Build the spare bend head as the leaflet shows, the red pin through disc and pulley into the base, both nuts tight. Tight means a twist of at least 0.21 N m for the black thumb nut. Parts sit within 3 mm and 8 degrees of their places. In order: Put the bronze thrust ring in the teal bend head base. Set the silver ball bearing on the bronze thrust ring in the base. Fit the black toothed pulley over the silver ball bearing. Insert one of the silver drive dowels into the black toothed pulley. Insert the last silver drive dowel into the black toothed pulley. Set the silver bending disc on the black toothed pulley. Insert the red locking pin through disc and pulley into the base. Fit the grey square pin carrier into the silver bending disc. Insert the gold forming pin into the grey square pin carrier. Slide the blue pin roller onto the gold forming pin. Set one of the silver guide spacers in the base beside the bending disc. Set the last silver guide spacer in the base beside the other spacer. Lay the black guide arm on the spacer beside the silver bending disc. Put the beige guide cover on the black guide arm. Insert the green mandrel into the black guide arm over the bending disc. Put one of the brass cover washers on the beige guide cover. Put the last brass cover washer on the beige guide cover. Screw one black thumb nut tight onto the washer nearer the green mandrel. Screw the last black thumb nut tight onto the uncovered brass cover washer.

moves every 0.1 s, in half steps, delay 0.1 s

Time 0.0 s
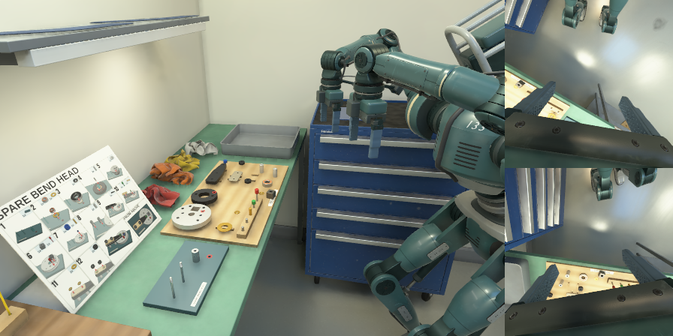C526 R562601534500600500511500401110e620541581 L565589449500600499511499401110e603545386

hold
B504499504
B514498515
B528496531
B541494546
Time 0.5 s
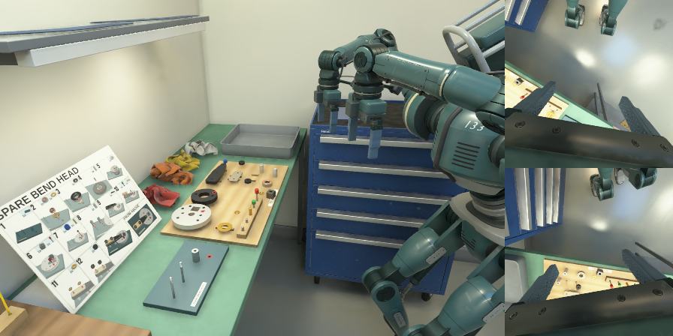C526 R557601531499600500514500401110e616541581 L562589446500600499514499401110e603545385

B552493557
B559492564
B564492569
B563493569
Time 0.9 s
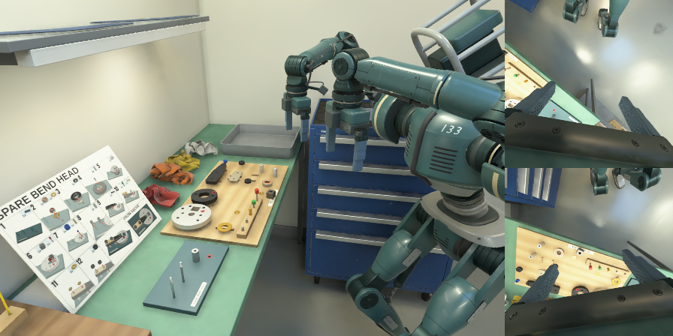C526 R526601512499600500530500405110e580541572 L546589429500600499530499405110e596545376

B559493564
B551494556
B541494546
B528496532
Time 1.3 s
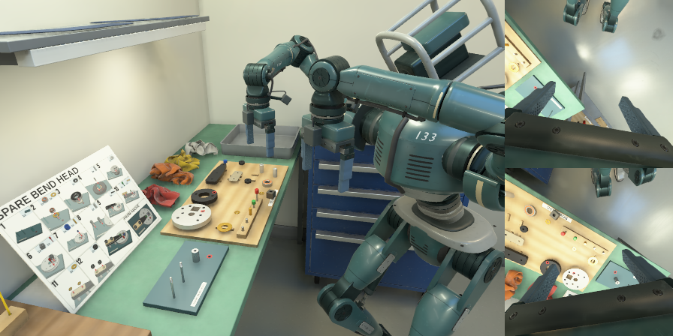C526 R497601485500600500547501412110e538541553 L531589407501600500547499412110e591545364

B514498516
hold
hold
hold
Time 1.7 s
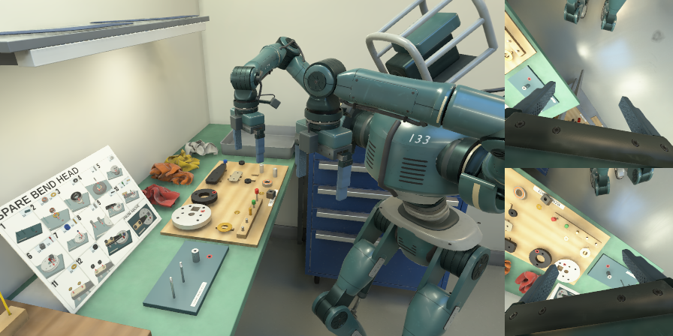C526 R492601478500600500551501414110e525541545 L529589402501600500550499414110e589546360

hold
hold
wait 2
R499500501
R497498506500504500500
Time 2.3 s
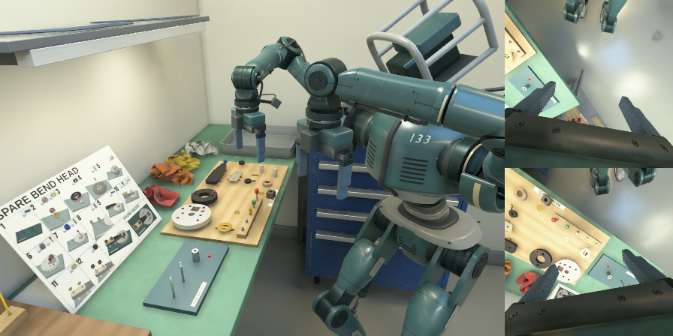C526 R492601479499600500550500414110e526541546 L529589402501600500550499414110e590545360

R493496513499510501500
R487494521497518503500
R484494529497524503500
R481492538496530501500
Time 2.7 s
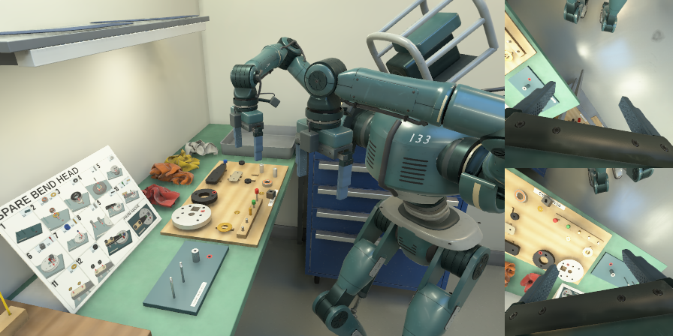C526 R490600481499600499544500410110e526542548 L529589402501600500550499414110e590545360

R479492545494534503500e520512533
R477494552494540503500e524514537
R476496556493546501500e526520542
R477500560490550498500e524528546
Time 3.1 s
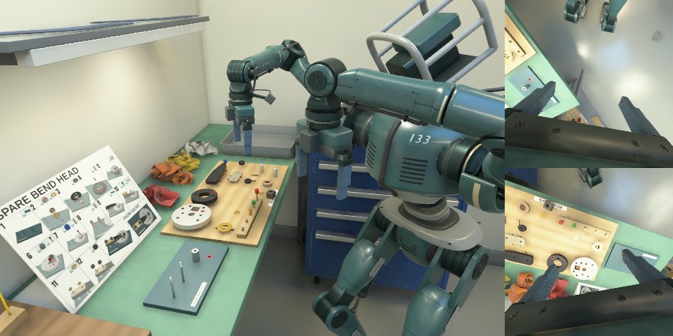C526 R486599490496600496521497402110e530545555 L529589402501600500550499414110e590546360

R477504563487552498500e524536549
R480510563487556495500e523540547
R483516563487558493500
R486524558486558491500
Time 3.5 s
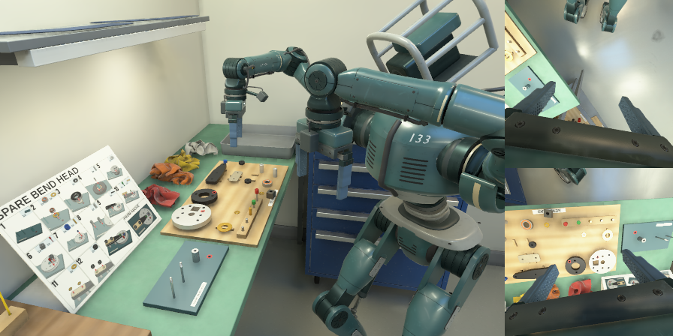C526 R482600503495599488483488402110e535552565 L529589402501600500550499414110e590545360

R487532551486558488500e512562539
R489540541485556484500e505570534
R489546529485556481500e501568527
R491550517486554480500e492568518
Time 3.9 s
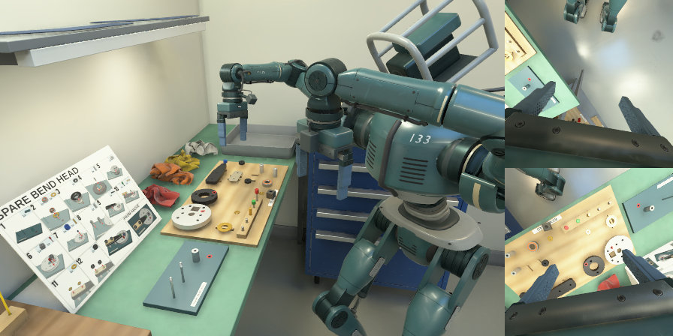C526 R479606514497598479444481420110e538565573 L529589402501600500550499414110e590546360

R494552503489550477500e486570511
R495552489491546476500e479572504
R494552476494542476500e469568493
R493548463496538476500e462560486
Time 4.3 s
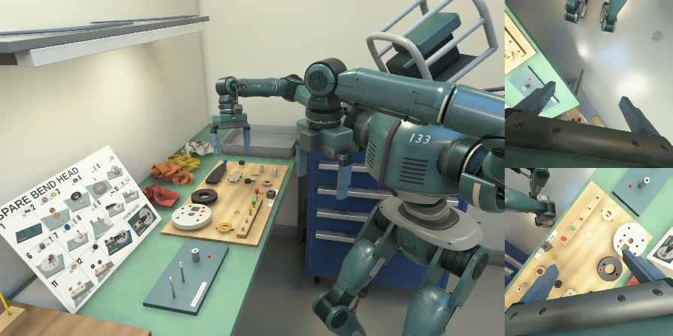C526 R478617516503595470416486448110e535579575 L529589402501600500550499414110e590546360

R493544452498536477500
R493538446502532479500e456546470 Le501500499
R495532442506528480500e450538465
R492524433510528482500e446528457
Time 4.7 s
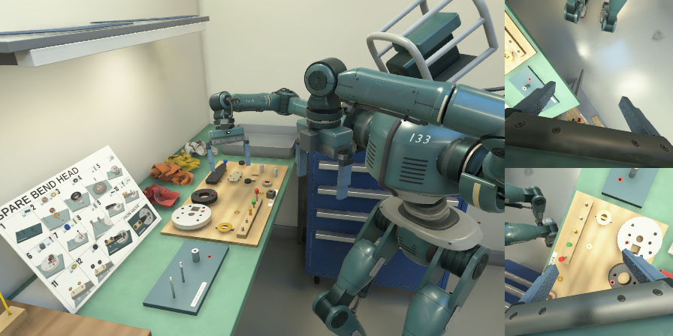C526 R476626507510594467404500471110e527591571 L529589402501600500550499414110e590545360

R493518432513526485500e448518453
R495510439513524490500e453502456
R494504445516522493500e456496453
R493498449518522499500e459490454
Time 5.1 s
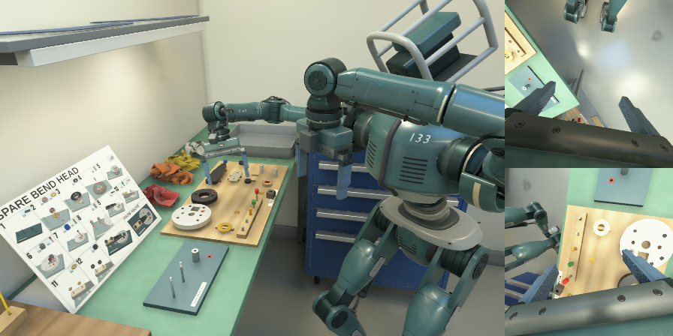C526 R475630493515595472401513490110e517595562 L529589402501600500550499414110e590545360

R493496452520520501500e462482454
R493492457520520503500e466476458
R491488464518518505500e474474461 Le501502501
R492486471515518508500e480474467
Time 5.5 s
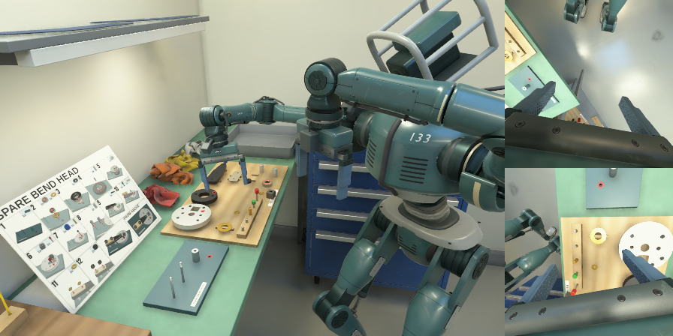C526 R473630483512598483401513507110e508591552 L529589402501600500550499414110e590545360

R491486476515516508500e484474471
R491486481514514509500e487474474
R491486484511512509500e489476477
R493488487510512507500e492476480
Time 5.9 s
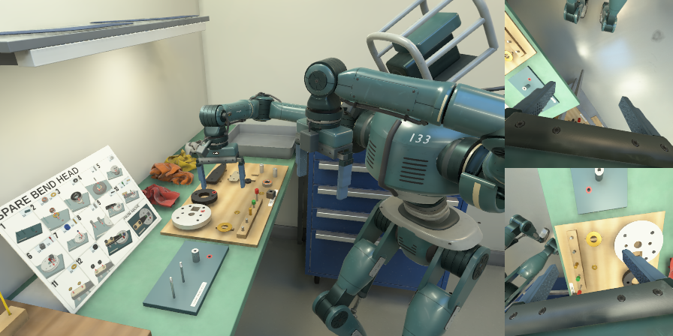C526 R471627478506600494402507520110e504586546 L529589402501600500550499414110e590545360

R495490491508510506500e495482486
R496492496505506506500e497486491
R497496497503504503500
R499498499
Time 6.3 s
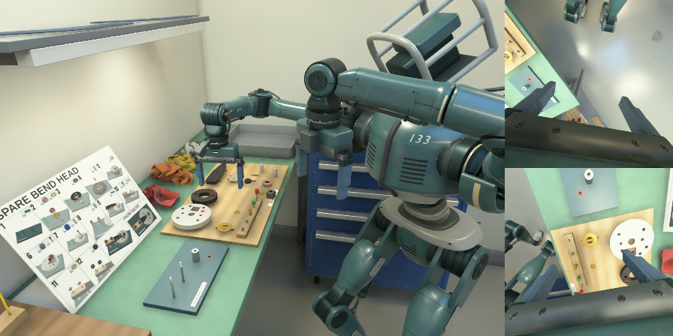C526 R470624476500600499404501527110e503582542 L529589402501600500550499414110e590545361

hold
hold
hold
hold
R500526500500500500460
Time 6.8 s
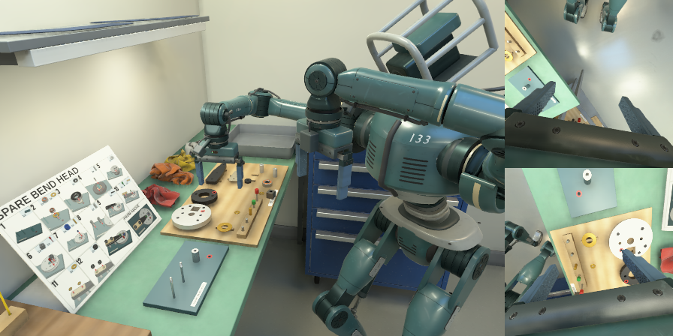C526 R469624476500600500404500528110e503581542 L529589402501600500550499414110e590545360

R501554501500500500460
R501578501500500500460
R500590500500498500460
R501596499500498500464
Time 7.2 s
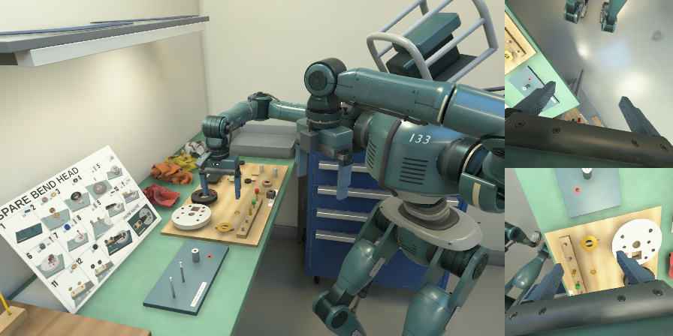C526 R469636476500600500404500528087e503585543 L529589402501600500550499414110e590545360

R503592500
R501578501
R501562501
R500534500
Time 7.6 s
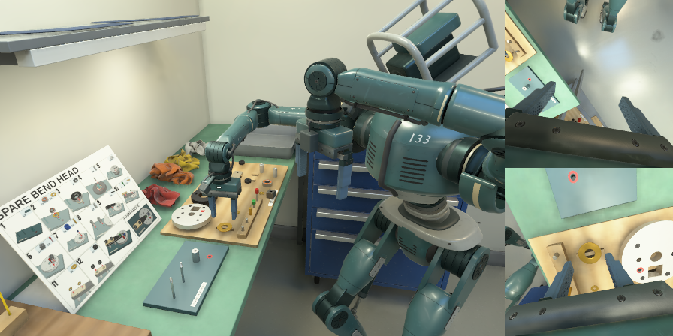C526 R470654476500600500404500527055e503591543 L529589402501600500550499414110e590545360

R500512500
hold
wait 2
R500502500
R497506500
